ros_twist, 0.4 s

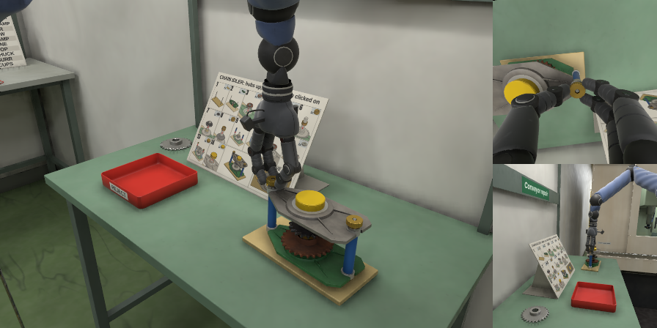R 295 -721 156, 0 0 -100, 79 62 0, 17, tips 0 -19 176, 15 22 178, -15 20 178. Base. Camera -477 -731 562, 90 8 -44, 9 -100 0

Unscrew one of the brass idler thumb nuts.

twist: {linear: {x: 0.006, y: -0.004, z: 0.000}, angular: {x: 0.01, y: 0.00, z: 1.80}}
gripper: {position: 0.003}
thumb: {thumb_x: 0.000, thumb_y: 0.000, thumb_z: 0.000}
index: {index_x: 0.000, index_y: 0.000, index_z: 0.000}
middle: {middle_x: 0.000, middle_y: 0.000, middle_z: 0.000}
cmd_vel: {linear: {x: 0.000, y: 0.000}, angular: {z: 0.000}}
